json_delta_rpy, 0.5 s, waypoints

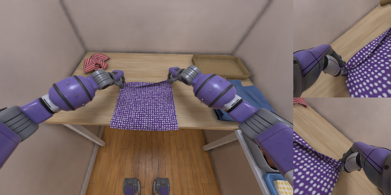R 638 -152 830, 20 4 -98, 96 17 21, 0, tips 13 42 125, 24 49 125, 5 52 127, -10 43 55. L 609 153 831, 20 -3 -98, -96 17 -20, 0, tips 16 -38 126, 25 -50 125, 8 -50 126, -10 -43 56. Base. Head 0 54. Camera 154 0 1317, 58 0 -81, 0 -100 0

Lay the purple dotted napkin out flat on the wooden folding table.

{"right": {"position": {"x": -0.2, "y": -0.2, "z": -0.1}, "thumb": {"thumb_x": 3.8, "thumb_y": 20.2, "thumb_z": -7.4}, "index": {"index_x": -3.6, "index_y": -10.5, "index_z": -4.0}, "middle": {"middle_x": -0.1, "middle_y": -11.0, "middle_z": -6.0}, "ring": {"ring_x": 0.0, "ring_y": 0.0, "ring_z": -0.1}}, "left": {"position": {"x": -22.6, "y": 4.7, "z": -2.7}, "grip": 0.62, "thumb": {"thumb_x": -0.9, "thumb_y": 28.5, "thumb_z": -1.4}, "index": {"index_x": -1.0, "index_y": -34.5, "index_z": -0.3}, "middle": {"middle_x": -1.6, "middle_y": -34.0, "middle_z": -1.6}, "ring": {"ring_x": 0.0, "ring_y": 2.9, "ring_z": 10.0}}}
